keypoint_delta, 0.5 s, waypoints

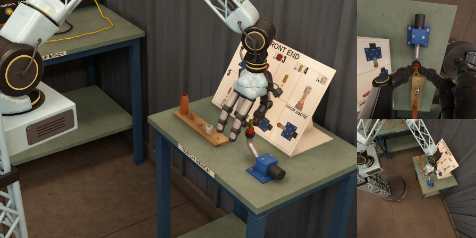R 226 881 1469, 0 100 0, -81 0 -58, 8, tips 0 -18 175, 30 97 176, 0 14 177, -30 95 177. Base. Camera 1880, 0 51 86, 100 -1 0

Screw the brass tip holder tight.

R499499502495501490503501511t500519491i500500500m500470484r500500500 B500500500
